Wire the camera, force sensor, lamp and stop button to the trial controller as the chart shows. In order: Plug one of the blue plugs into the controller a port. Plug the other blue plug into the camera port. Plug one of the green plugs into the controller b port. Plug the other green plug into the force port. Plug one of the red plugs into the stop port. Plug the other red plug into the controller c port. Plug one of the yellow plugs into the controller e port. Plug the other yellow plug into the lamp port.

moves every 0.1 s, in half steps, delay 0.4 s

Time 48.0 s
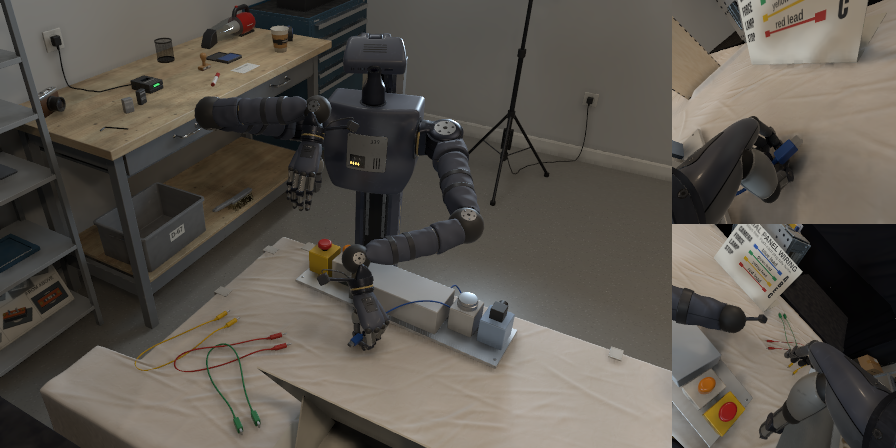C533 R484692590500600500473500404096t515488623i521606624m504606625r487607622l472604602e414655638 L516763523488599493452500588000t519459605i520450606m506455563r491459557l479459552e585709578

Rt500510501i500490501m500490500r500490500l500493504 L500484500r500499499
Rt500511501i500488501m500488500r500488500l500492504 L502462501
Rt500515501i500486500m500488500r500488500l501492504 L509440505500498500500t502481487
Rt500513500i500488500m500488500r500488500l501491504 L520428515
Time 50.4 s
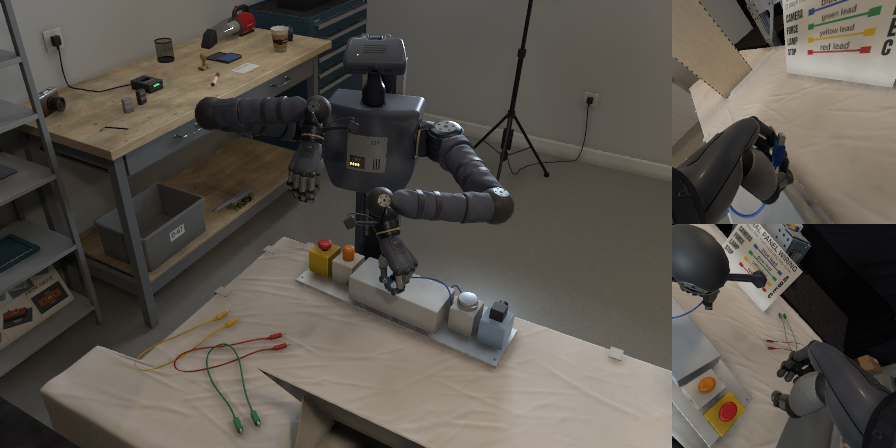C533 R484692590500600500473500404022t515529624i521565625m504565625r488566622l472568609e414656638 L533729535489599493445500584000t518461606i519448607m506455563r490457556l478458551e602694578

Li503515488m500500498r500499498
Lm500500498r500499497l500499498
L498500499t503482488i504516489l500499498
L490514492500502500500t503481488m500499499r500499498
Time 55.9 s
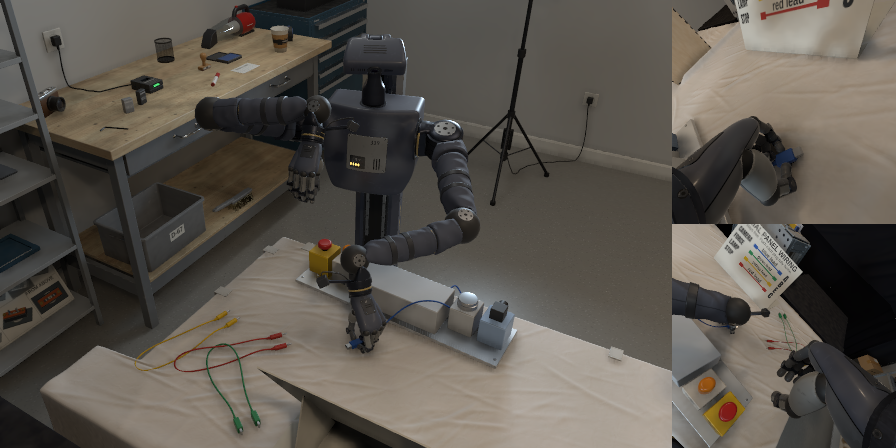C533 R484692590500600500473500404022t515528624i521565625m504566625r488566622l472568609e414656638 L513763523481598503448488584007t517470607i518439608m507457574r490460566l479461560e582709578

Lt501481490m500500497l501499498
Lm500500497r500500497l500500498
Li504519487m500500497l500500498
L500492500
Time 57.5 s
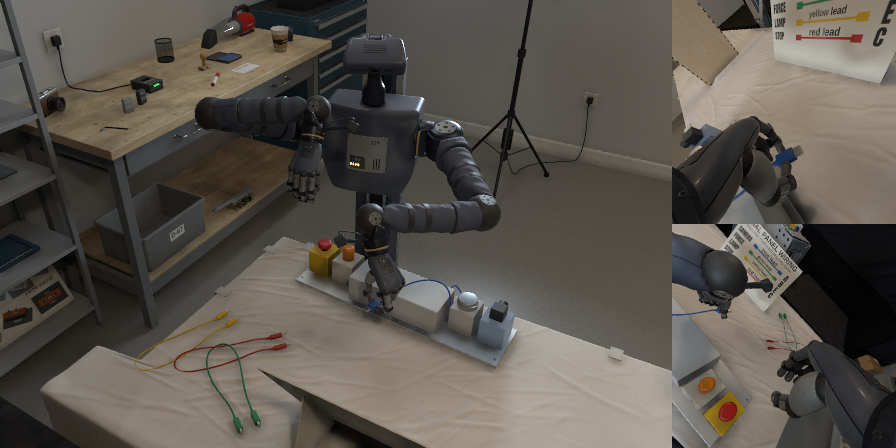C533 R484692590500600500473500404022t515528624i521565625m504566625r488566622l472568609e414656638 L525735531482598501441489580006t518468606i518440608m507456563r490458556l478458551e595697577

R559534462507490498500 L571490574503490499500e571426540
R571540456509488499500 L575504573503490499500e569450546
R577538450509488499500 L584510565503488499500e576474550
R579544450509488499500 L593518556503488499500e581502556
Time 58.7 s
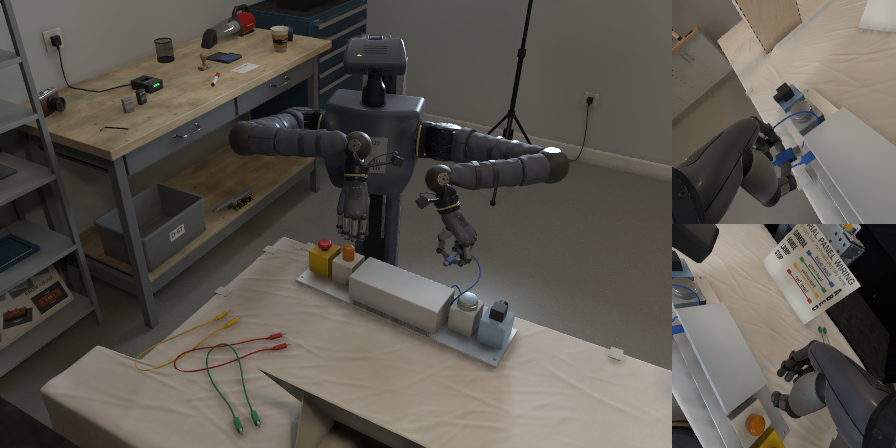C533 R517710570501599515492515401022t515528624i521565625m504566625r488566622l472568609e442665614 L578730565483599497423489563006t518468606i518440608m507455563r490457556l478458551e643678604

R554532465504490499500 L600544489498490499500
R550534468504492499500 L590538489499492497500
R545538471504492499500 L566526492499494497500t501480489i504520487
R533542477 L542516495500494500500
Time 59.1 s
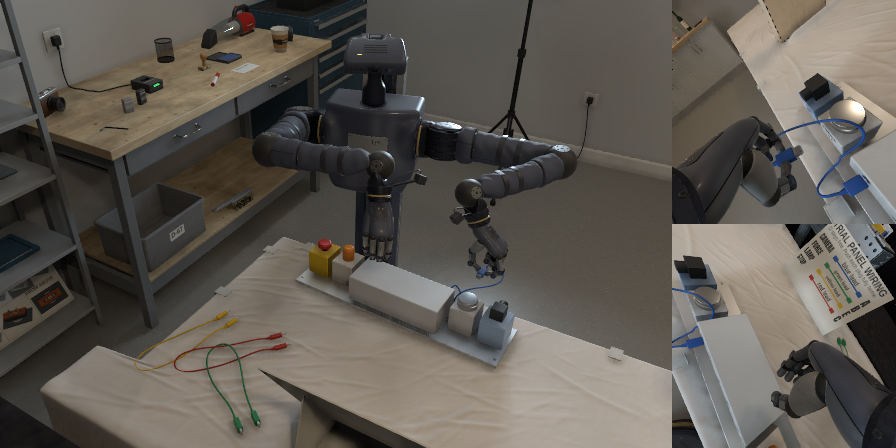C533 R531718561500598521499521402022t515528624i521565625m504566625r488566622l472568609e457670608 L599739563484599496419489557006t518468606i518440608m507455563r490457556l478458551e655685622

R516542489500498500500e521518499 L522510497
R504538499e504514499 L511504499
R497530501e496514499
R497524501e496512499
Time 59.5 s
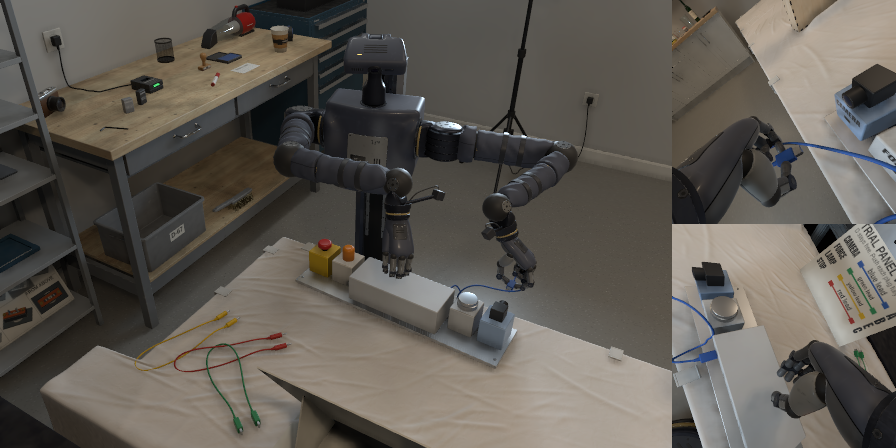C533 R542726554498597526506526404022t515528624i521565625m504566625r488566622l472568609e471676606 L618747561485599495415490552006t518468606i518440608m507455563r490457556l478458551e660687634

R498522499 L498500499
R500518500
L500500500
R499506502
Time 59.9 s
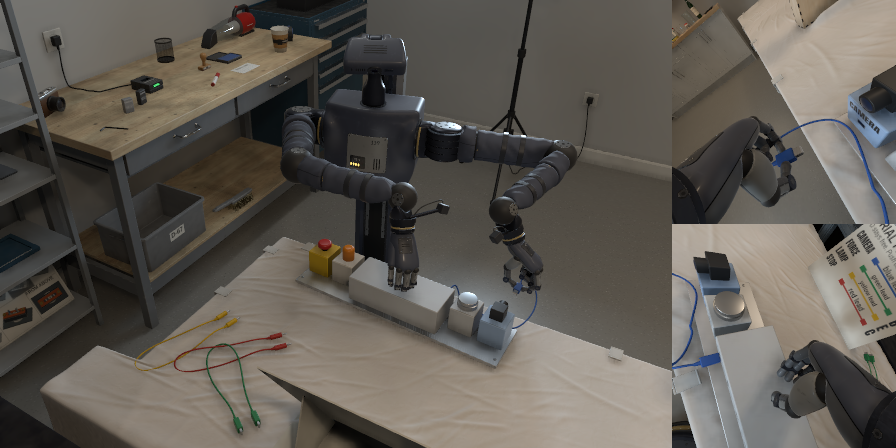C533 R544734552498597526507526404022t515528624i521565625m504566625r488566622l472568609e474679606 L621748561485599495415489551006t518468606i518440609m507455563r490457556l478458551e660688636

hold
Ri500502501
Ri500503501 L496500494499500497500
L487498481497498497500
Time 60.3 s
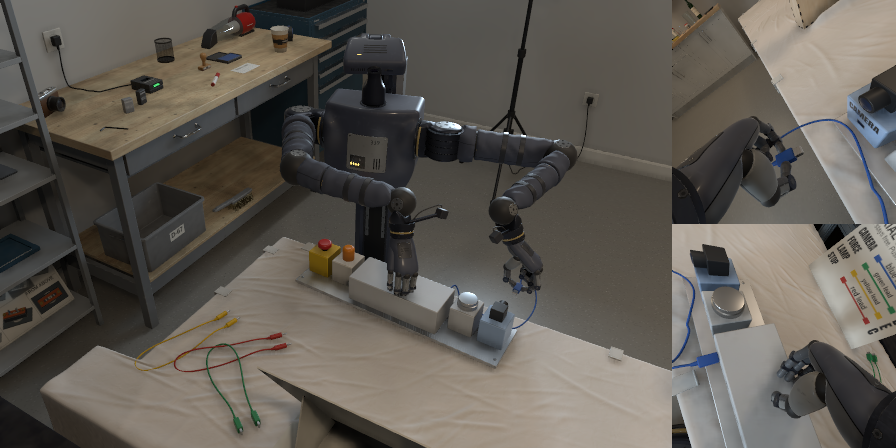C533 R544737552498597525507525403022t515528624i521564625m504566625r488566622l472568609e474681605 L621748561485599495415490551006t518468606i518440609m507455563r490457556l478458551e660688636

L476498465496496494500
Ri500504501 L466496451494496492500
L464496448495496490500
L470498457496496492500
L476500465496498494500
Ri501505501 L479504468
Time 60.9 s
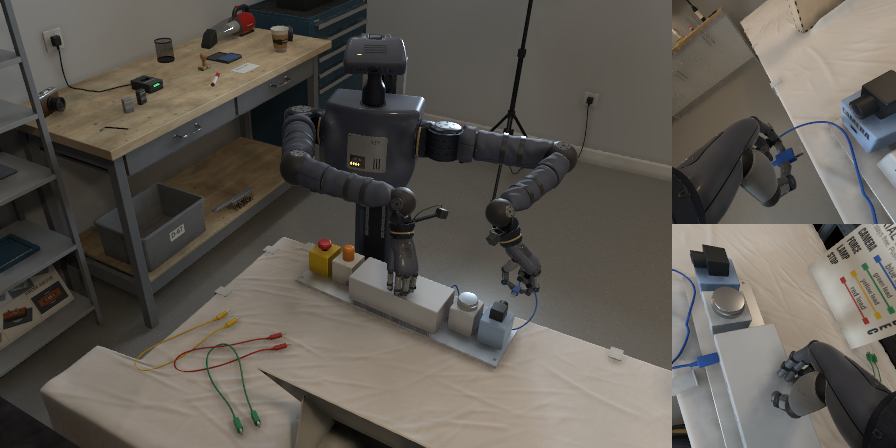C533 R544737552498597525507525403022t515528624i521564625m504565625r488566622l472568609e474681605 L619748557487599493414493550006t518468606i518440609m507455563r490457556l478458551e659687630

L482510471e481494467
Ri501505501 L486520479
L492522487
Ri500506501 L496520494
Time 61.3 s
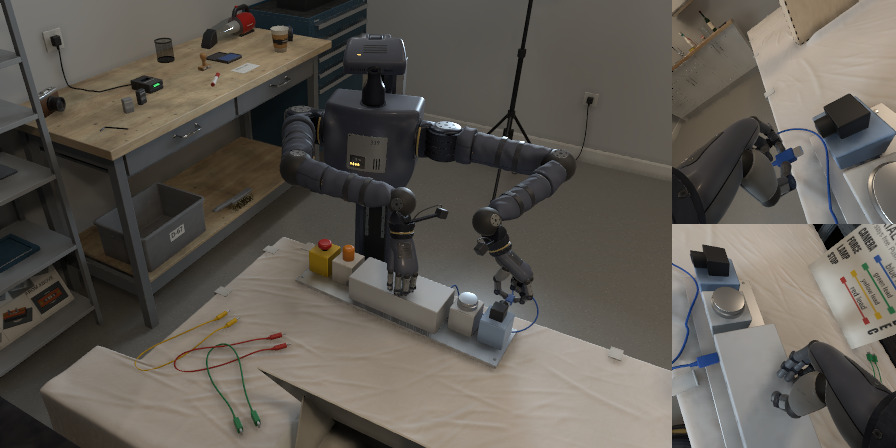C533 R544737552498597525507525403022t515528625i521564625m504565625r488566622l472568609e473681605 L613748547493599489412499548006t518468606i518440609m507455563r490457556l478458551e653686618

L496512494
L494506492
L493502489
Ri500506502 L495500490
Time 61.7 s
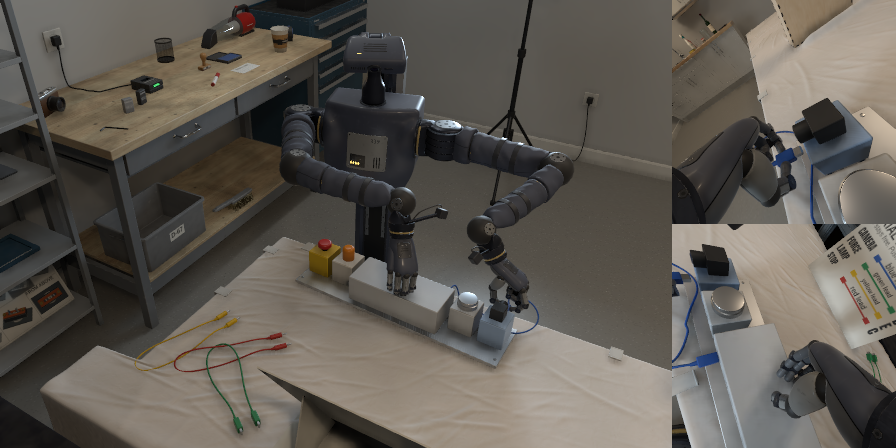C533 R544737552498597525507525403022t515528625i521564625m504565625r488566622l472568609e473680605 L609751543494599489412500548006t518468606i518440609m507455563r490457556l478458551e650686612

L494500492
L494500492
Ri500507501 L494500492
Ri500507501 L494500492
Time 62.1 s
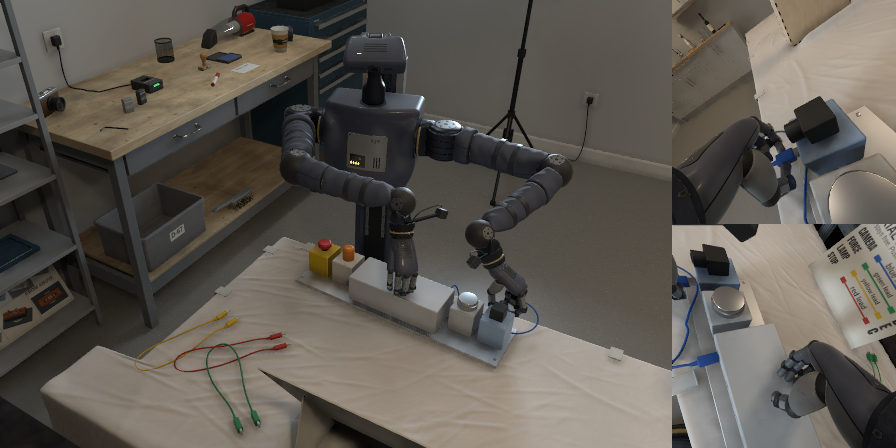C533 R544737552498597525507525403022t515528625i521565625m504565625r488566622l472568609e473680605 L609753541494599489412500548006t518468606i518440609m507455563r490457556l478458551e648686610

hold
hold
R501518503i501507502
R503526505 L496500494500498500500
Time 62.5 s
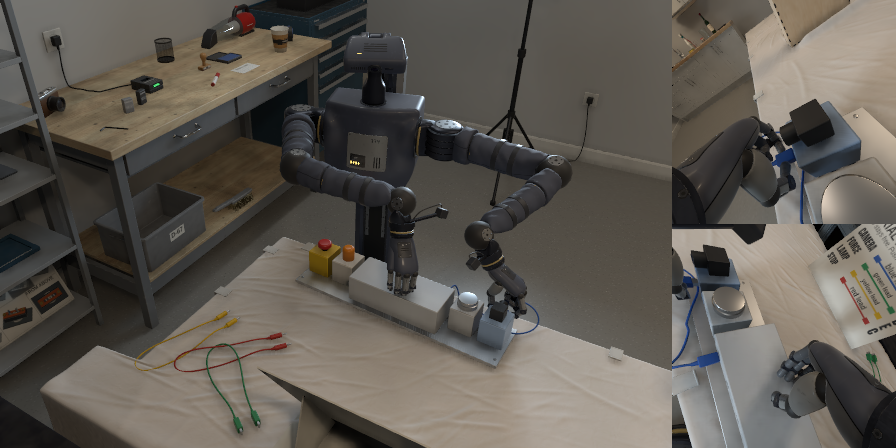C533 R544736552498597525507525403022t515528625i521565625m504565625r488566622l472568609e474680605 L608753540494599489412500548006t517468606i518439609m507455563r490457556l478458551e648687609

R504526508 L489502488500494500500
R505526510 L483504480500490500500
R505526510 L479506474500488500500
R505526510i501509503 L476504471499488502500e472496463
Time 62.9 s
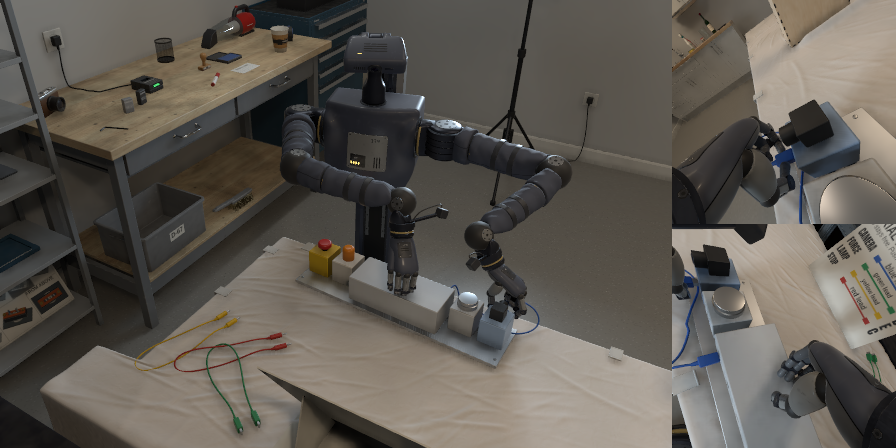C533 R545737552498597524506524403022t515528625i520564625m504565625r488566622l472568609e473681605 L608753540494599489412500548006t517468606i518439609m507455563r490457556l478458551e647687609

L480502477499492502500t507480489i504521486
Ri502510502
Ri502510502
L486502485
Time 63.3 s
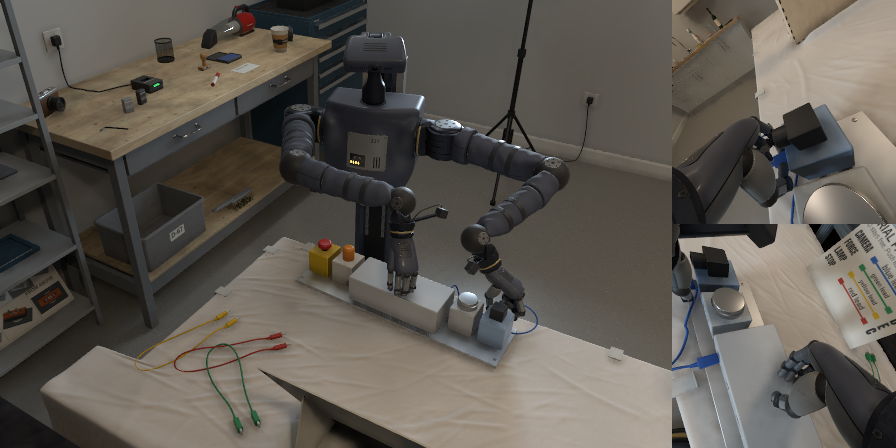C533 R545737552499597523506523403022t515528625i520564625m504565625r488566622l472568609e473681605 L606754538495599489409500541006t514467606i518439609m507455563r490457556l478458551e644687605

R502526507i502510502 L486500485499504502500
R501522504i502511502 L490500491499512502500
R499516502 L495500496500520500500
R500510500i502511503 L500498500500524500500
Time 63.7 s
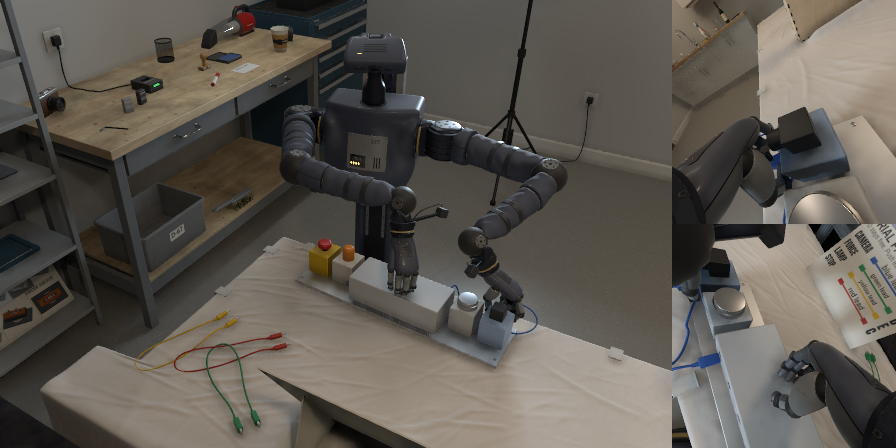C533 R545737553499597523506523403022t515528625i521564625m504565625r488566622l472568609e473681605 L606754537496599488407500537005t513467606i519439609m507455563r490457556l478458551e643686603

R499506497 L503498503502522501500t505481489
R497506497i501511503 L503498503500514500500
L502500501500506500500
R498508499i500512502
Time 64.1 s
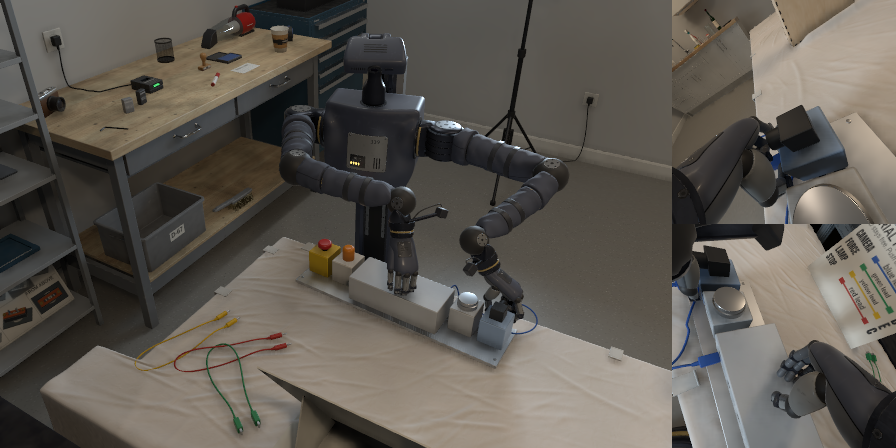C533 R545737553499597524506524403022t515528625i522565625m504565625r488566622l472568609e473681605 L605754537494599488411500545006t515467606i519439610m507455563r490457556l478458551e644686604

R500508500
hold
Ri500512501 Lt502485492i503517490
Lt501495498i501506497
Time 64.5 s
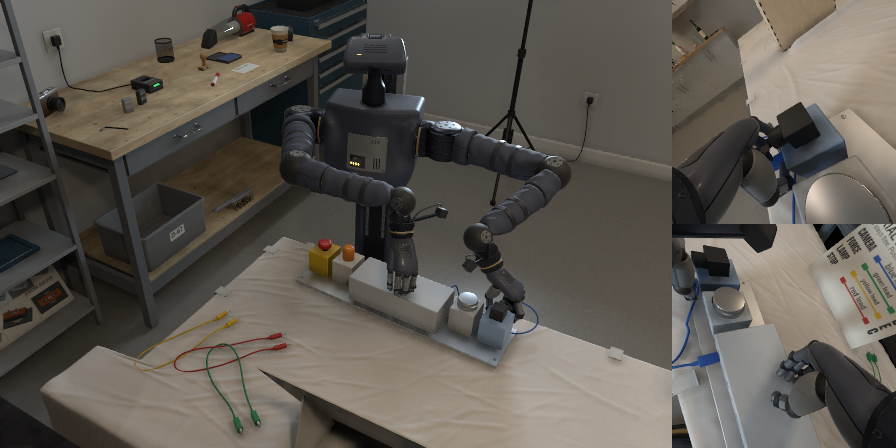C533 R544736552499597525507525403022t515528625i522565626m504565625r488566622l472568609e473681605 L606753537493599489415500553006t516467606i519439609m507455563r490457556l478458551e646686607

R498508499 L501502498t500501500i501499500
R496508499502500501500 L499502497t500502500i501498500
Lt500504500i500496500
Ri500510502 Lt500505501i500496500
Lt500505500i499494499m500501505r500502504l500501501
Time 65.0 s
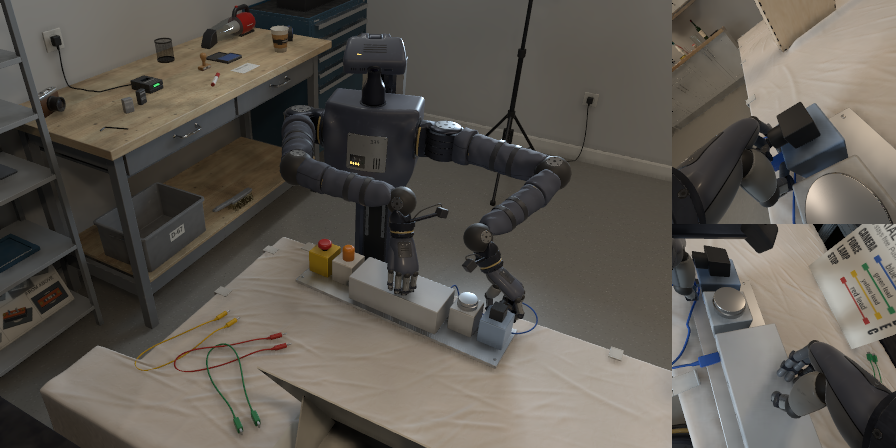C533 R545736552499597525507525403023t515528625i521566626m504565625r488566622l472568609e474681605 L606753537493599489415500553006t516468607i518439609m507455563r490457556l478458551e646686608

Ri500509502 L503502503504498506500t501502500i499497499m500500506r500501503l501502505
L506504508506498513500m500500506r500502507l500501504
Ri500509501 L510506509508498515500i499501499m500500506r500500504l500501503
L510506509508498513500r500501503l500500502
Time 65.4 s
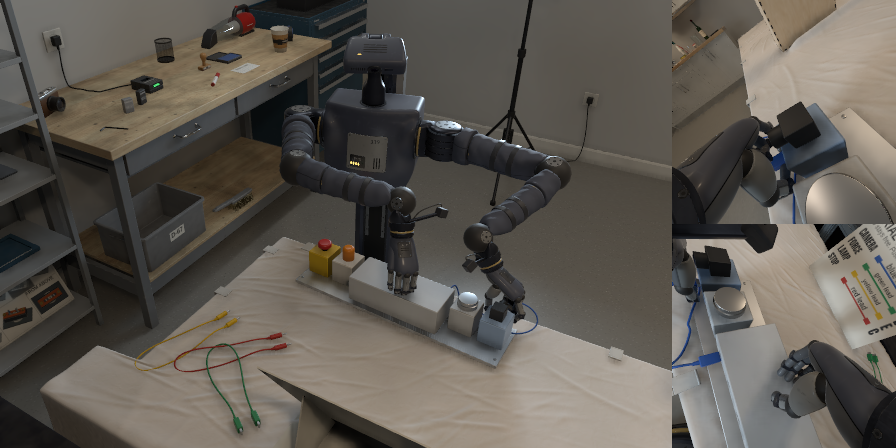C533 R545736552499597525507525403023t515528625i521566625m504565625r488566622l472568609e473681605 L606753537493599489415500553012t516471607i519436609m507455563r490457556l478458551e646686608

Lm500501504r500500502
R498508499 L502502501501500503500r500500502l501500502
L498500499r500500502
Ri500508502 Lr500500502l500500502
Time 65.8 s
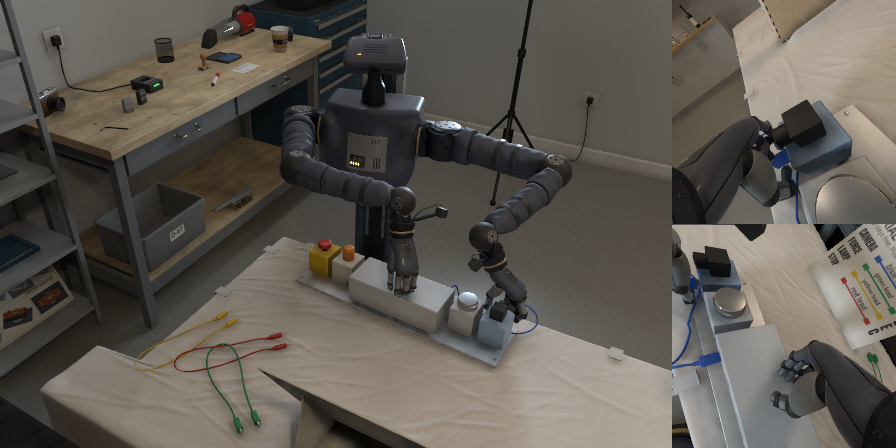C533 R545736552499597525507525403023t515528625i521566626m504565625r488566622l472568609e473681605 L607754539486599493415492552015t517474607i517432608m507455570r490459562l478460555e648686610

hold
Lr500501501
hold
Ri500508501 L499502497l501501501
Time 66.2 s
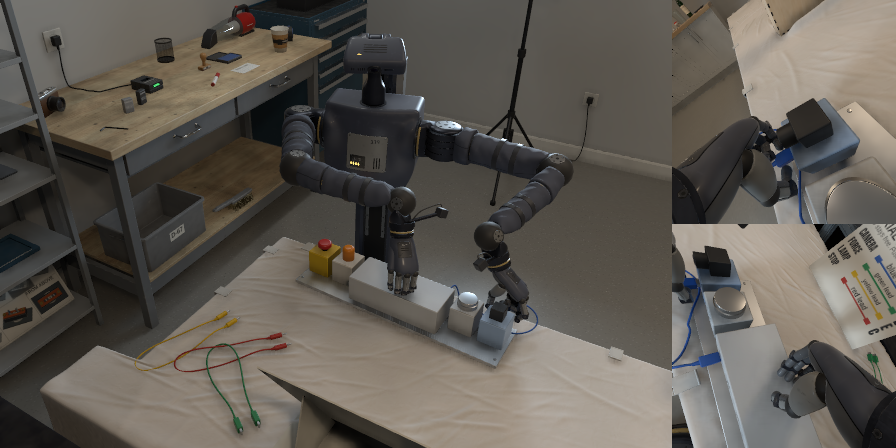C533 R545736552499597525507525403023t515528625i521566625m504565625r488566622l472568609e473681605 L607754540483598495415488551014t517473607i517433608m507456574r490459564l479460558e649686611

hold
L501502498
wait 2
Lt501495500i501505500
Ri500507501
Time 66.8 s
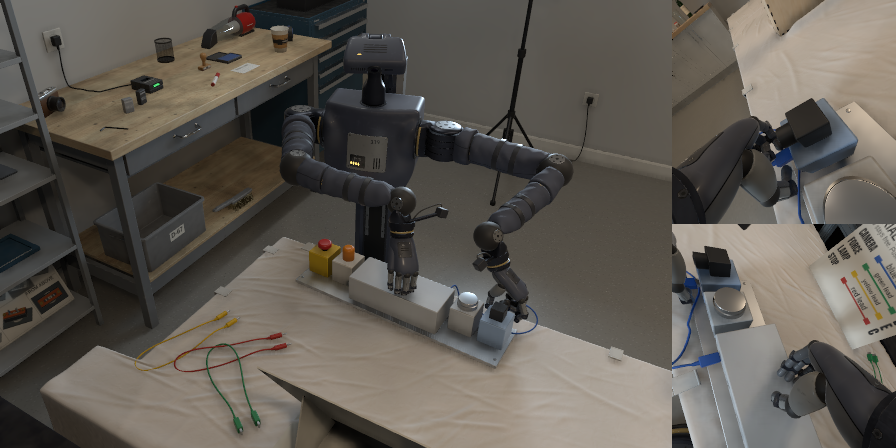C533 R545736552499597525507525403023t515528625i521566625m504565625r488566622l472568609e473681605 L607754540483598495415488551014t517473607i517433608m507456574r490460566l479461560e649686611

Li500505500
Lt500500499i501505500
Lt499503500i500505500
Ri500507502 Lt500499498i501504498
Lt501489495i502509494m500500498r500499498l500500498
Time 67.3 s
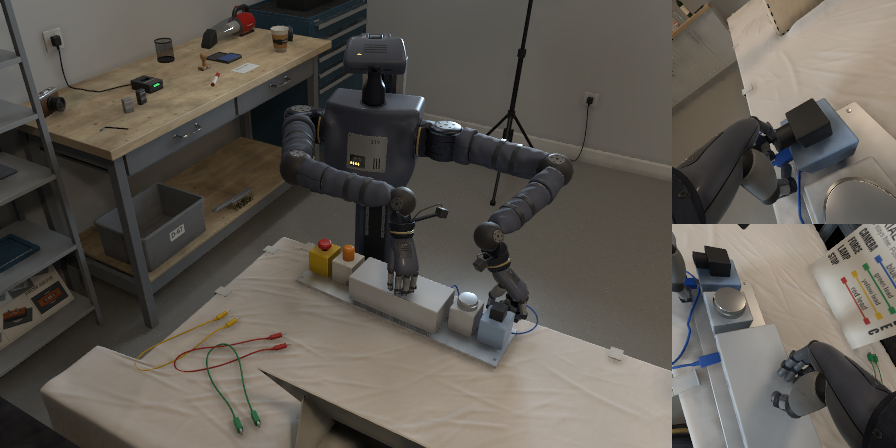C533 R545736552499597525507525403023t515528625i521566625m504565625r488566622l472568609e473681605 L607754540483598495415488551008t518470607i518437608m507456574r490460566l479461560e649686611

Lt502481491i503514490m500500497r500500497
Lt502481491i503515490m500500497l501500497
Lt502481491i503518490m500500497r500500497l501499497
Ri500507501 Lm500500497r500500497
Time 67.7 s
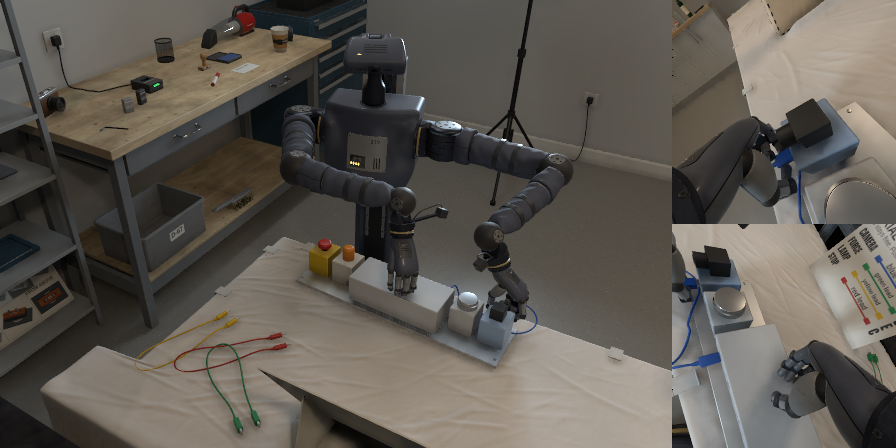C533 R545736552499597525507525403023t515528625i521566625m504565625r488566622l472568609e473681605 L607754540483598495415488551008t518471606i518440608m507456574r490460566l479461560e649686611

Lm500500497r500500497l501500498
Lm500500497r500500497l500500498
R498514499
R499522502 Lt503482489i504518489m500500497r500499497l500500498
